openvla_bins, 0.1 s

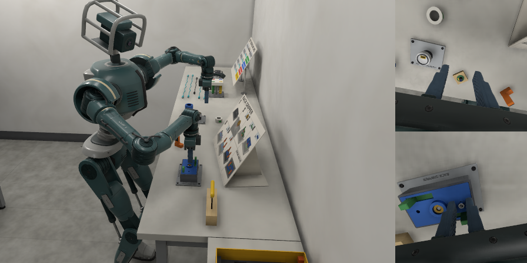R -32 122 1507, -2 90 44, 5 -44 90, 17. L 49 -177 1849, -2 89 45, -4 45 -89, 42. Base. Camera 851, 2 -89 -45

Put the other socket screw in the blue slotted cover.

128 124 126 128 128 128 54 128 128 128 128 128 128 98 128 128 128
